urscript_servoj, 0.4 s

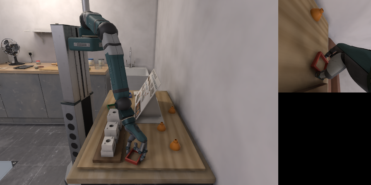R joints 45 97 62 -21 -35, 498 -454 30, -12 -37 -92, 95 -31 0, 37, tips 15 10 124, 15 81 126, 6 44 68. Torso joints 985. Base. Camera 626 -952 528, -21 91 -36, 97 24 2
servoj([0.7924, 1.6855, 1.0768, -0.3657, -0.6087])
rq_move(156)
set_thumb([0.015, 0.010, 0.124])
set_index([0.015, 0.081, 0.126])
set_middle([0.006, 0.044, 0.068])
set_torso([0.985])
set_base([0.000, 0.000, 0.0000])

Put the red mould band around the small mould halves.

servoj([0.7789, 1.7033, 1.1157, -0.5113, -0.8166])
rq_move(197)
set_thumb([0.015, 0.013, 0.124])
set_index([0.016, 0.078, 0.126])
set_middle([0.006, 0.044, 0.070])
set_base([0.000, 0.000, 0.0001])
